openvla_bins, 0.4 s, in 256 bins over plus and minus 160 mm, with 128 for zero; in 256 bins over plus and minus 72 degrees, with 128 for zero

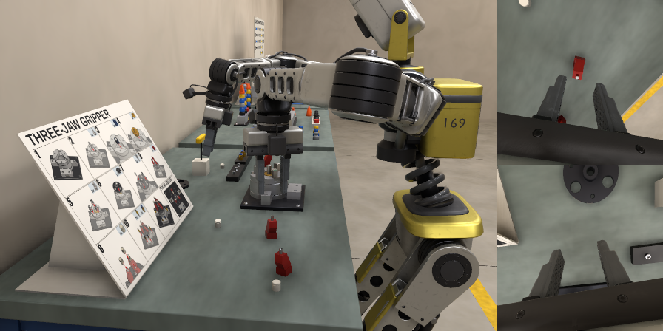R -108 -44 1243, -22 94 25, 7 -25 97, 44. L 48 44 943, 1 96 26, 99 -5 17, 36. Base. Camera 1257, 0 -97 -26

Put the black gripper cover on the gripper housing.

78 143 155 129 136 126 102 128 128 128 128 128 128 83 128 128 128
